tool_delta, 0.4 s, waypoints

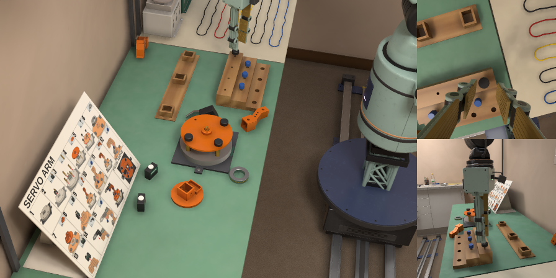R 150 1216 1724, 1 100 0, 59 -1 81, 44. Base. Camera 1339, 3 71 71, 100 -4 0

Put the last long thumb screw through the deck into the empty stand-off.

R502493508501501468501
